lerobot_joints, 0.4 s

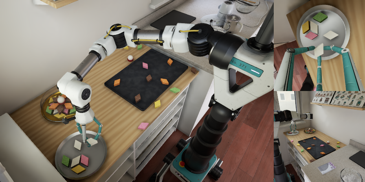R joints 62 70 -70 87 -93 71 -30, 543 -383 71, 15 16 -98, -70 -68 -22, 35, tips 0 -25 199, 20 11 199, -21 12 199. Torso joints 442. Base. Camera 699 83 915, -48 -47 -74, -70 71 0
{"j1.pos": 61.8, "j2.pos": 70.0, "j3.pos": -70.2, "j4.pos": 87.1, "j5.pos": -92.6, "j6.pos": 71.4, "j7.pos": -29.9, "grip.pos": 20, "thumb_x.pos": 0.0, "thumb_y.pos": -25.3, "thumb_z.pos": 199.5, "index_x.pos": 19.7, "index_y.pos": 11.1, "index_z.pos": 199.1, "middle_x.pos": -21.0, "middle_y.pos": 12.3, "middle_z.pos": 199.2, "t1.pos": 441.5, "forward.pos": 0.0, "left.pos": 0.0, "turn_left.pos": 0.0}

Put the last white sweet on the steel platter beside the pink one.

{"j1.pos": 60.0, "j2.pos": 64.9, "j3.pos": -71.1, "j4.pos": 82.7, "j5.pos": -94.9, "j6.pos": 68.2, "j7.pos": -30.0, "grip.pos": 12, "thumb_x.pos": 0.0, "thumb_y.pos": -18.1, "thumb_z.pos": 198.0, "index_x.pos": 14.7, "index_y.pos": 5.1, "index_z.pos": 198.1, "middle_x.pos": -16.0, "middle_y.pos": 6.3, "middle_z.pos": 197.2, "t1.pos": 441.6, "forward.pos": 0.2, "left.pos": 0.2, "turn_left.pos": 0.0}
